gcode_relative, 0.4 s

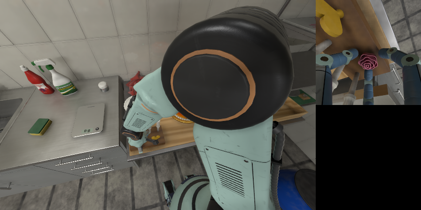R 287 243 66, 12 1 -99, -50 86 -6, 44, tips 0 -30 146, 26 15 146, -26 15 146. Base. Camera 46 194 686, 60 -13 -79, -21 -98 0

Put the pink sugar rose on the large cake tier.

G91 G1 X0.0 Y0.0 Z0.0 A0.0 B0.0 C0.0 S32.1
M100 (thumb) 0.0 4.5 0.0
M100 (index) -3.4 -1.8 0.0
M100 (middle) 4.2 -3.2 0.0
